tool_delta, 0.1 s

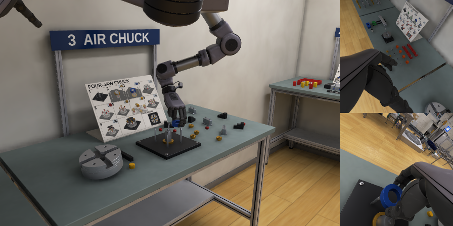R 40 436 1250, 0 100 1, 47 0 -88, 48, tips 14 12 125, 23 76 126, 5 75 125, -12 42 56, -27 39 52. L -353 26 676, 4 81 59, 77 -40 50, 96, tips 15 12 123, 26 -105 124, 5 -106 125, -16 -106 122, -40 -102 103. Base. Camera 1410, 0 30 95, 100 -1 0

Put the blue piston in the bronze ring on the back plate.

R474469505500500492485t504543488i498477495m500478493r500500500l500501499 L500500500t500500500i500500500m500500500l500500500 B500500500
